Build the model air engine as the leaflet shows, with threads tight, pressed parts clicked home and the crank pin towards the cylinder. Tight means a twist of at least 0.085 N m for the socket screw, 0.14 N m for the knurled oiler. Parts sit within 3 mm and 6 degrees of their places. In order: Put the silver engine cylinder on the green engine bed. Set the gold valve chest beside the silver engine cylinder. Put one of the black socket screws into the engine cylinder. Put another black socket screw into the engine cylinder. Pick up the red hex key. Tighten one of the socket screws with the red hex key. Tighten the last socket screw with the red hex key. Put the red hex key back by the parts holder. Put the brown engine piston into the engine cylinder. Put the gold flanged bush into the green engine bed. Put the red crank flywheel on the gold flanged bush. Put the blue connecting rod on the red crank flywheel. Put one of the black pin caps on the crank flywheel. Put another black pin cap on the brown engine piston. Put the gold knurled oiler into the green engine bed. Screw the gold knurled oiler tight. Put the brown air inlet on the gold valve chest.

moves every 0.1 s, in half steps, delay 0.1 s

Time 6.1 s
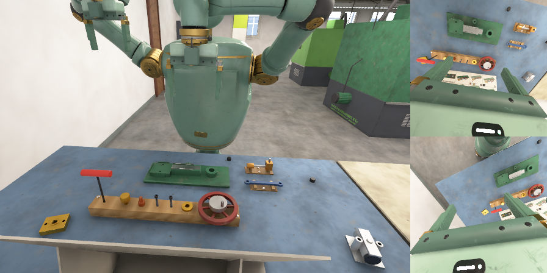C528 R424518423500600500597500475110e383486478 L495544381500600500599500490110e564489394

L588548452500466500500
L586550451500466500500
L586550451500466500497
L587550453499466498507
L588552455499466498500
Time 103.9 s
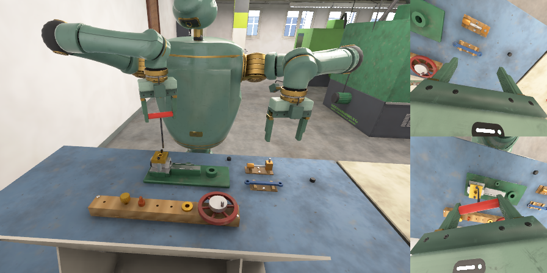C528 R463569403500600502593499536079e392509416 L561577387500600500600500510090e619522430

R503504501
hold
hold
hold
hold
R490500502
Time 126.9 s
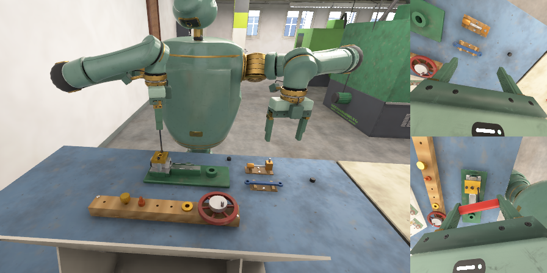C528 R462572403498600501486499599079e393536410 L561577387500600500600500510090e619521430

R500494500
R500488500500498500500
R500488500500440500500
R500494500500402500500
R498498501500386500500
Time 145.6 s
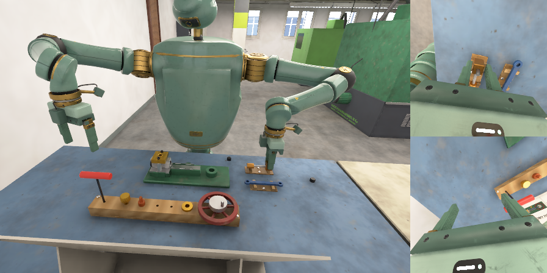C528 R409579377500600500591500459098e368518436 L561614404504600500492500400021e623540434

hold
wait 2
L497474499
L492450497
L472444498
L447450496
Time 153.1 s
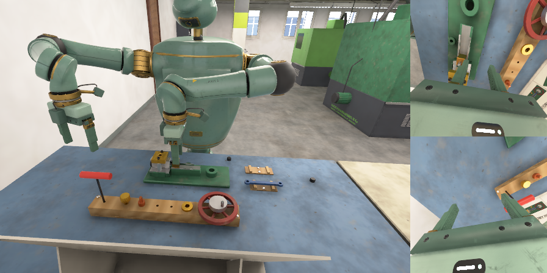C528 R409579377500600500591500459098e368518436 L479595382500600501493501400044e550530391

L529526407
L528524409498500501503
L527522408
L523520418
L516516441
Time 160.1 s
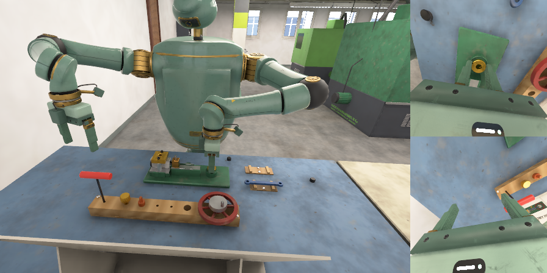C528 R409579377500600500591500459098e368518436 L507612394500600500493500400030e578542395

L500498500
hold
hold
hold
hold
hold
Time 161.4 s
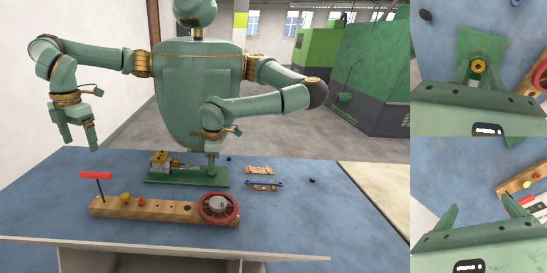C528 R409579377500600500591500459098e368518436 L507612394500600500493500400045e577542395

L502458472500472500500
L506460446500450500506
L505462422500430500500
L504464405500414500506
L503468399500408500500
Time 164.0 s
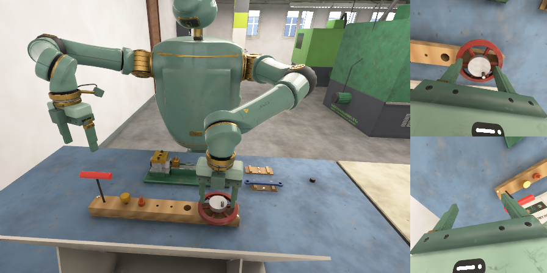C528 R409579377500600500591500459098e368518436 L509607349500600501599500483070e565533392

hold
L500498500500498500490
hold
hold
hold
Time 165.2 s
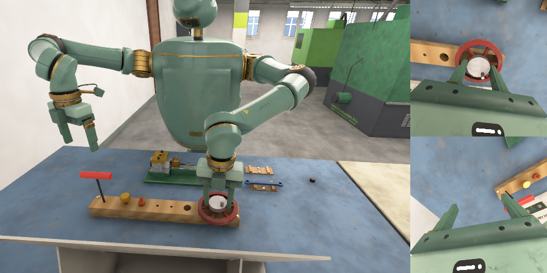C528 R409579377500600500591500459098e368518436 L509607349500600501599500484049e565533392

L500452500498502501500
L498434505498512501500
L496434520500524500500
L497452537500548500500
L500472551500572500500
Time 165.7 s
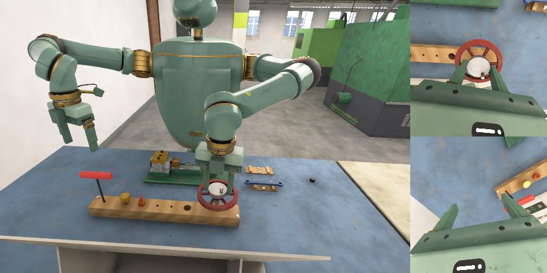C528 R409579377500600500591500459098e368518436 L509596352500600500596500472049e567528392

L499484563500588500500
L497490568500596500500
L496494571500598500500
L497496572500600500500
L495494573500600500500
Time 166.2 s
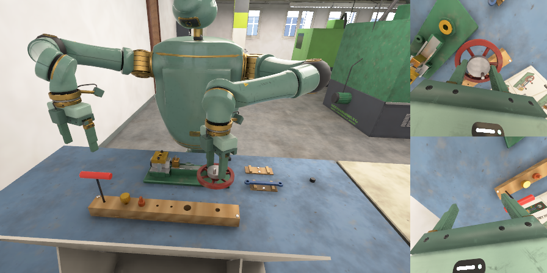C528 R409579376500600500591500459098e368518436 L508594368500600500544500410049e575529394

L495494573500600500500
L494496571500600500500
L497498568501598497500
L497502563501590497500
L498506556500580500500
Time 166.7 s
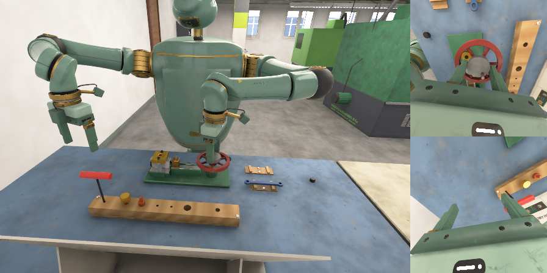C528 R409579377500600500591500459098e368518436 L507594386501600500456500410049e579534395

L497512541501556502500
L499516525500532500500
L500512513500516500500
L501504506500508500500
hold
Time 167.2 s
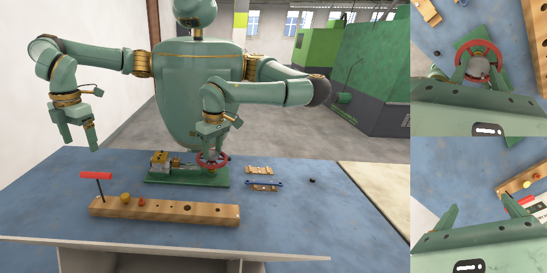C528 R409579376500600500591500459098e368518436 L507598394500600500426500433049e579540395

L501496502
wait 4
L501496502
L502500504
L501504502
L501506502
L498508501
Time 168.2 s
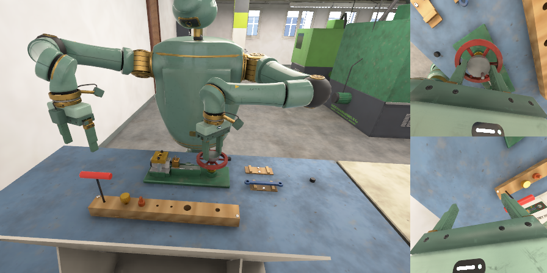C528 R409579377500600500591500459098e368518436 L507599394500600500426500433049e579541396

L498508501
L500508500
L500508500
L500508500
L498508501
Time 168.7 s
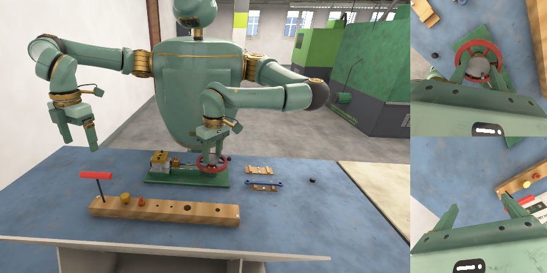C528 R409579377500600500591500459098e368518436 L507602394500600500426500433049e579543396

L497506499
L497506499
L497508499
L497506499
L497502499
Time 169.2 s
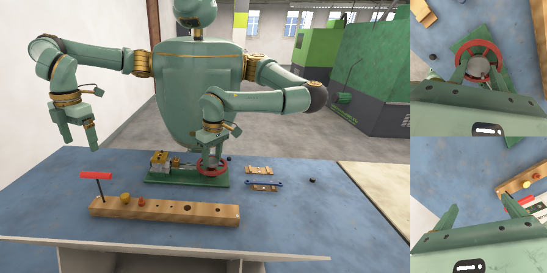C528 R409579377500600500591500459098e368518436 L507605394501600500426501433049e579545396

hold
L500496500500500500500
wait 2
L498496501
L497496499498500501500
hold
L500496500500500500500
hold
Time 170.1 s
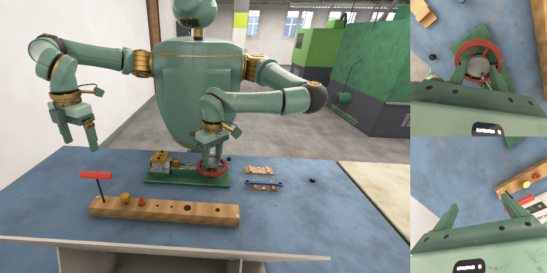C528 R409579377500600500591500459098e368518436 L507605394501600500426501433049e578545396

hold
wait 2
L498500501500500500519
hold
hold
L501498502
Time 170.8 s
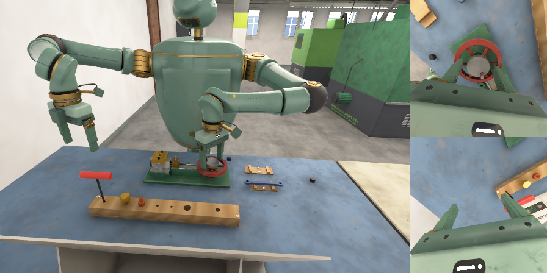C528 R409579377500600500591500459098e368518436 L506605394501600501426501433068e578545396

L505488502498500501500
L509472500499498503500
L522464496499490503494
L544472490500478500500
L567488484500466500488
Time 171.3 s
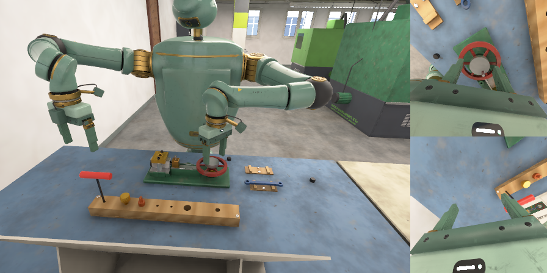C528 R409579377500600500591500459098e368518436 L510600393500600500429500429062e581542396

L588506480500458500500
L600520477500452500492
L601528474502450499500
L598530473499450498493
L598530473499452498500
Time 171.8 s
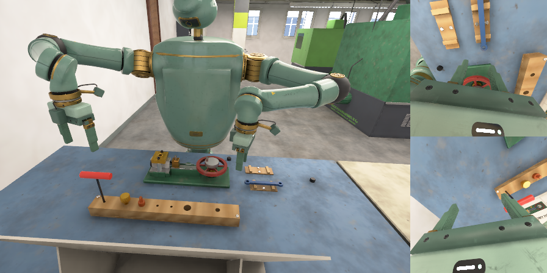C528 R409579377500600500591500459098e368518436 L534604387500600500463500407039e601541408

L585526478500460500496
L563520483500470500500
L536514492499482498500
L515508495499490498500
L505502497
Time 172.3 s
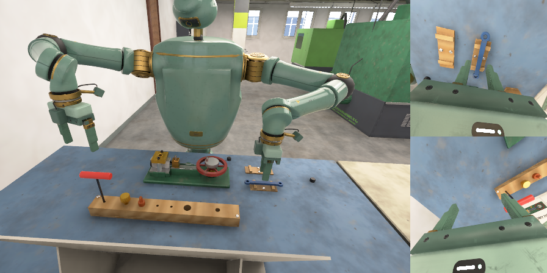C528 R409579377500600500591500459098e368518436 L550609383500600500491500400035e612543419

L502500499500498500500
hold
hold
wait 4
L498498501
hold
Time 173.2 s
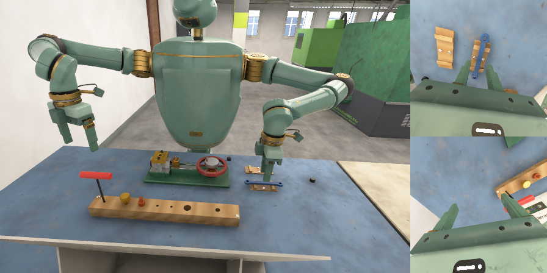C528 R409579377500600500591500459098e368518436 L551610382500600500493500400035e612543419

hold
hold
L502518499
L503534496
L501540497
L500536500
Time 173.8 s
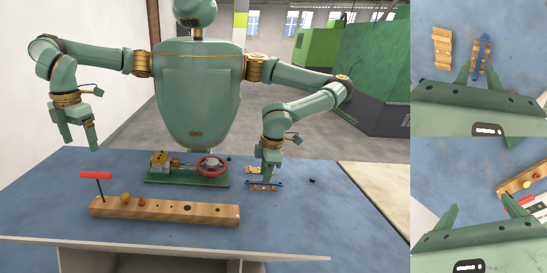C528 R409579377500600500591500459098e368518436 L551613382500600500492500400035e612545419

L501522502
hold
hold
L500498500500500500486
L498500501
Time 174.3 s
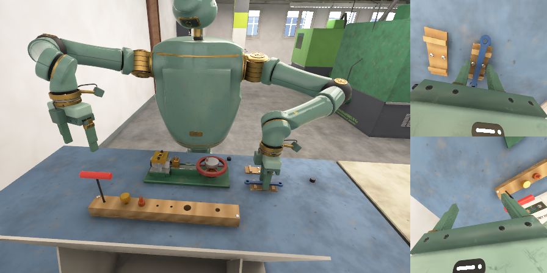C528 R409579377500600500591500459098e368518436 L551618382500600500493500400035e611547419

hold
hold
L498500501500500500478
hold
L500500500
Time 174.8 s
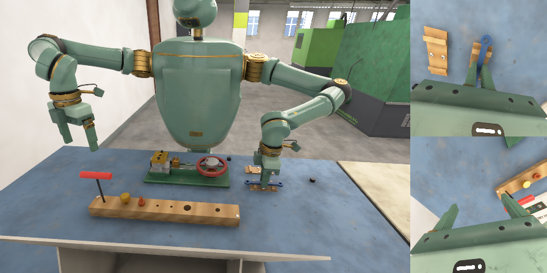C528 R409579377500600500591500459098e368518436 L551618382500600500493500400011e611547418

hold
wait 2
L499476503
L493452503
L472442507
L450444511
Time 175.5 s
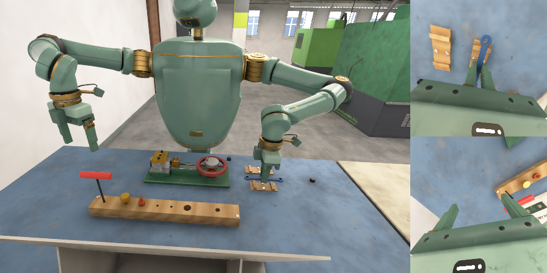C528 R409579377500600500591500459098e368518436 L549612382500600500493500400011e612545418

L425446515
L408446517
L403448519
L405452519
L403466519
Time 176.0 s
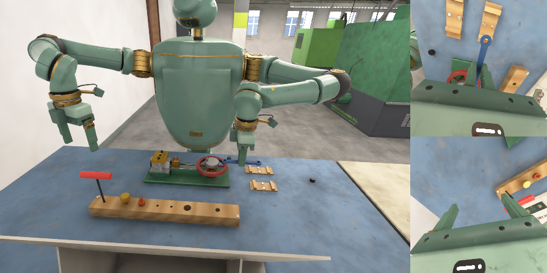C528 R409579377500600500591500459098e368518436 L528598386501600500493500400011e600538406

L398480522
L396490527
L396496532
L403496528
L413498521
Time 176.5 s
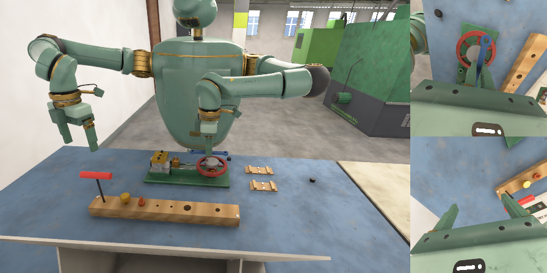C528 R409579377500600500591500459098e368518436 L501594393501600500493500400011e575532394

L438508514
L466520507
L485520505
L493512503
hold
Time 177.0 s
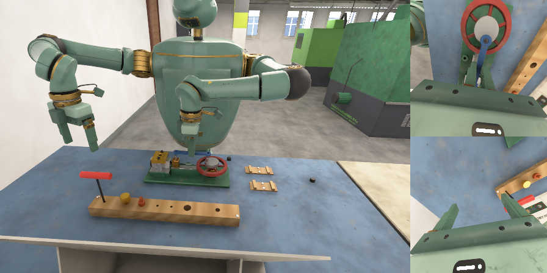C528 R409579377500600500591500459098e368518436 L489598396500600500493500400011e561534391

hold
hold
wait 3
L498500501
L496502502
L498506501
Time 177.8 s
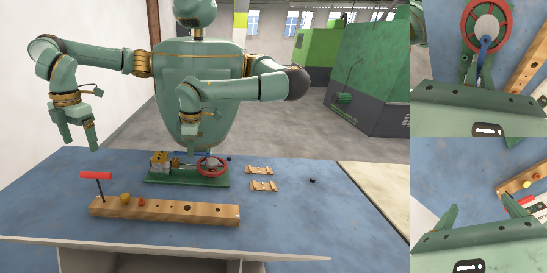C528 R409579377500600500591500459098e368518436 L489598396500600500493500400011e561534391

L501508502
L501510502
L502512504
L499512503
L499510503
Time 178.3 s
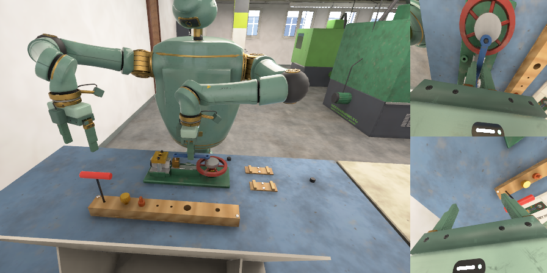C528 R409579377500600500591500459098e368518436 L489601396500600500492500400011e560536391

L502510504e498516501
L502510504
L502510504
L501506502
hold
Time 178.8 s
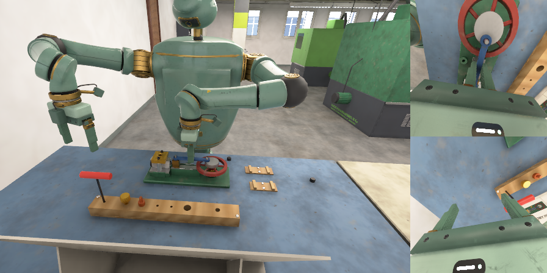C528 R409579377500600500591500459098e368518436 L489604396500600500492500400011e560539391

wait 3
L501500502500500500515
hold
L500500500
hold
L500496500
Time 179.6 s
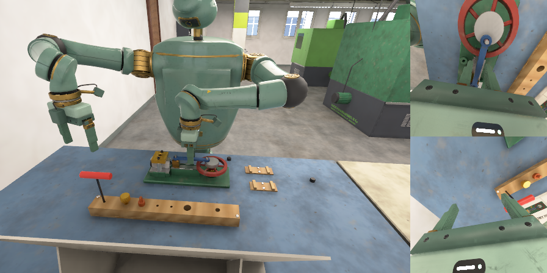C528 R409579377500600500591500459098e368518436 L489604396500600500492500400026e560539391

L504476500500498500500
L511456499500496500500
L535454499500488500504
L563464497500480500503
L590484497500470500500
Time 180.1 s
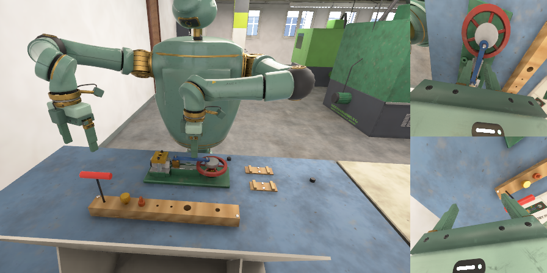C528 R409579377500600500591500459098e368518436 L494596396500600500499500400030e564534391

L606500499500464500500
L611510501502462499500
L608512500502460499503
L607512498501460497500
L609508497499460498500
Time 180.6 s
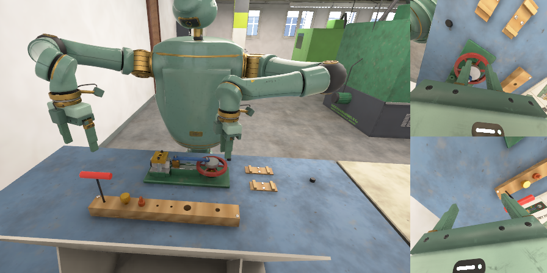C528 R409579377500600500591500459098e368518436 L521597395499600500531500405032e590531400

L614508497499460498500
L616510498502460499504
L617516495502462499500
L614522493501462497500
L612526493499462498500
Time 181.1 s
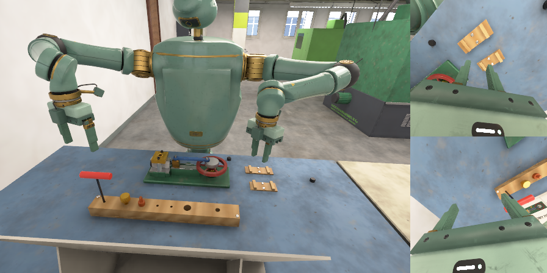C528 R409579377500600500591500459098e368518436 L551600394499600500562501422036e614533421

L613528495499460498503
L619530499499460498500
L619532499502462499500
L615532496502464499500
L607530496499464498503
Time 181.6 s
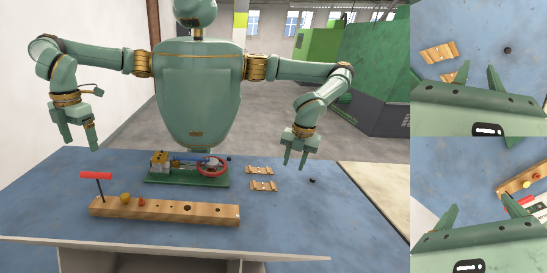C528 R409579377500600500591500459098e368518436 L581608393499600501586501449039e627537444

L585522497499470498500
L559516499499480498500
L532508498499490498500
L515504499499494498500
L504500500
